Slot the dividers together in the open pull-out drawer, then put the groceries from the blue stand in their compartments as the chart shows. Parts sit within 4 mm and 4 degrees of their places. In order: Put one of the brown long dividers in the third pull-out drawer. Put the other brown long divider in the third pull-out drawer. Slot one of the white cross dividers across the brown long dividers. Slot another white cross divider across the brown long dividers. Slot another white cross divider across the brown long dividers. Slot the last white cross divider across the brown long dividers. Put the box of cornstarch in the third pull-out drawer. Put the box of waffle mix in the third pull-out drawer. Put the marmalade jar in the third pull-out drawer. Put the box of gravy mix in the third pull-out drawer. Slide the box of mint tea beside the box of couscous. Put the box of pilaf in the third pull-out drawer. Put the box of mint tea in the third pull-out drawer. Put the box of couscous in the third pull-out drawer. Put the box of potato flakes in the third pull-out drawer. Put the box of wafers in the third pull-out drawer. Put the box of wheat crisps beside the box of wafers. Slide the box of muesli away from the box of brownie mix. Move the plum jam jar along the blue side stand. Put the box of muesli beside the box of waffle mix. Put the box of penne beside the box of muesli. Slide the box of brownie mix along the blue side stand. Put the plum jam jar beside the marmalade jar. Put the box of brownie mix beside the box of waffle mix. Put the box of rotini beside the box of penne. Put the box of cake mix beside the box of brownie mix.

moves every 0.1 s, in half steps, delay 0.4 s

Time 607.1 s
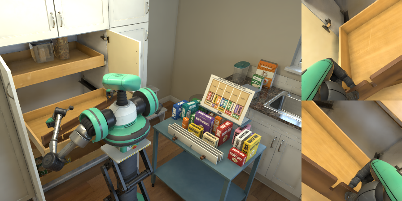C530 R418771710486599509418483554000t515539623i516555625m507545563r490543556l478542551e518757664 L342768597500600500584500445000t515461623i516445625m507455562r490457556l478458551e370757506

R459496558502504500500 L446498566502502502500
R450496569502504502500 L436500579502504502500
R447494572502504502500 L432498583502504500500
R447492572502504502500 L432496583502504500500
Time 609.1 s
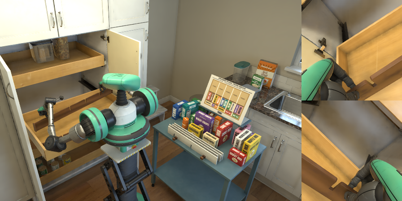C530 R397770740485598512421481558000t515539623i516555625m507545563r490543556l478542551e488748672 L315768631499600502581502441000t516461623i516446625m507455562r490457556l478458551e361754541

R504518502 L504518502
R507536507 L507536505
R507548505 L505548505
R506544503500502500500 L502544504500502500500
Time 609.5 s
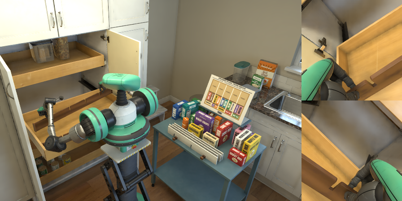C530 R397770740485598512421481558000t515539623i516555625m507545563r490543556l478542551e488748672 L315768631499600502581502441000t516461623i516446625m507455562r490457556l478458551e361754541

R511542493500506500500 L491542507500506500500
R518540486500510500500 L482542512500510500500
R527536479500514500500 L474536519500512500500
R531532475500516500500 L471532523500514500500
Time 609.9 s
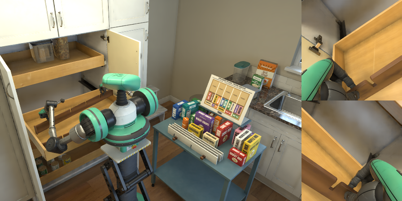C530 R398777741485598512421481558000t515539623i517555625m507545563r490543556l478542551e489750671 L316775632499600502581502441000t516461623i516446625m507455562r490457556l478458551e363756540

R531530473500518500500 L469528527500516500500
R531532475500516500500 L471528527500518500500
R524534481500512500500 L477530522502514500500
R518534486500510500500 L484532516502508502500
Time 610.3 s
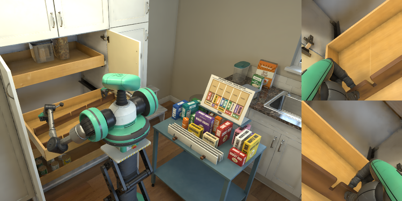C530 R402785738486598513426481564000t515539623i517555625m507545563r490543556l478542551e493755668 L312783635499600502576502435000t516461623i516446625m507455562r490457556l478458551e364757542

R511532493 L493530507500504502500
R506526499 L498524502
R504516502 L500514500
hold
